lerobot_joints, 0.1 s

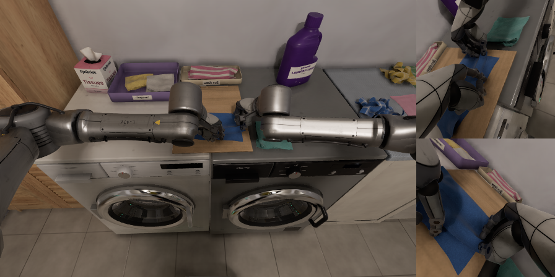R joints 60 52 -77 113 32 -60 71, 659 -124 20, 5 2 -100, 95 29 5, 7, tips 18 43 131, 24 65 133, 6 68 134, -11 67 131. L joints 63 38 -73 119 48 -76 60, 556 2 30, -16 11 -98, -81 55 19, 0, tips 27 -85 102, 31 -119 131, 5 -44 70, -11 -41 63. Torso joints 706. Base. Head 0 49. Camera 133 0 552, 66 0 -75, 0 -100 0
{"right_j1.pos": 59.9, "right_j2.pos": 52.2, "right_j3.pos": -77.0, "right_j4.pos": 113.1, "right_j5.pos": 31.9, "right_j6.pos": -59.8, "right_j7.pos": 71.4, "right_grip.pos": 7, "right_thumb_x.pos": 17.6, "right_thumb_y.pos": 43.0, "right_thumb_z.pos": 130.7, "right_index_x.pos": 23.8, "right_index_y.pos": 64.5, "right_index_z.pos": 133.4, "right_middle_x.pos": 6.2, "right_middle_y.pos": 68.2, "right_middle_z.pos": 133.6, "right_ring_x.pos": -11.3, "right_ring_y.pos": 67.1, "right_ring_z.pos": 131.4, "left_j1.pos": 63.5, "left_j2.pos": 38.0, "left_j3.pos": -73.2, "left_j4.pos": 118.8, "left_j5.pos": 48.0, "left_j6.pos": -76.3, "left_j7.pos": 59.6, "left_grip.pos": 0, "left_thumb_x.pos": 27.2, "left_thumb_y.pos": -85.4, "left_thumb_z.pos": 101.6, "left_index_x.pos": 31.1, "left_index_y.pos": -118.5, "left_index_z.pos": 131.3, "left_middle_x.pos": 5.4, "left_middle_y.pos": -43.6, "left_middle_z.pos": 70.1, "left_ring_x.pos": -10.6, "left_ring_y.pos": -40.7, "left_ring_z.pos": 63.3, "t1.pos": 706.4, "forward.pos": 0.0, "left.pos": 0.0, "turn_left.pos": 0.0, "pan.pos": 0.0, "tilt.pos": 48.8}

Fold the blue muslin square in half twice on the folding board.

{"right_j1.pos": 59.7, "right_j2.pos": 52.0, "right_j3.pos": -77.1, "right_j4.pos": 112.6, "right_j5.pos": 31.8, "right_j6.pos": -59.5, "right_j7.pos": 71.3, "right_grip.pos": 17, "right_thumb_x.pos": 15.3, "right_thumb_y.pos": 33.6, "right_thumb_z.pos": 133.5, "right_index_x.pos": 24.9, "right_index_y.pos": 67.7, "right_index_z.pos": 134.9, "right_middle_x.pos": 6.2, "right_middle_y.pos": 68.5, "right_middle_z.pos": 134.6, "right_ring_x.pos": -11.3, "right_ring_y.pos": 64.8, "right_ring_z.pos": 131.4, "left_j1.pos": 63.6, "left_j2.pos": 37.9, "left_j3.pos": -73.3, "left_j4.pos": 118.5, "left_j5.pos": 48.4, "left_j6.pos": -76.4, "left_j7.pos": 59.4, "left_grip.pos": 0, "left_thumb_x.pos": 27.3, "left_thumb_y.pos": -85.1, "left_thumb_z.pos": 101.8, "left_index_x.pos": 30.9, "left_index_y.pos": -117.8, "left_index_z.pos": 131.6, "left_middle_x.pos": 5.5, "left_middle_y.pos": -43.4, "left_middle_z.pos": 68.9, "left_ring_x.pos": -10.6, "left_ring_y.pos": -40.7, "left_ring_z.pos": 63.2, "t1.pos": 706.0, "forward.pos": 0.0, "left.pos": 0.0, "turn_left.pos": 0.0, "pan.pos": 0.0, "tilt.pos": 48.8}
